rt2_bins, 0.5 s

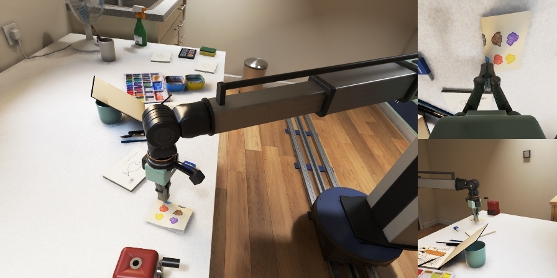R 942 390 29, 0 0 -100, 31 95 0, 0. Camera 844 788 564, -1 -77 -63, -99 -7 9

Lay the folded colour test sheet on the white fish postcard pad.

0 115 151 134 132 126 128 107
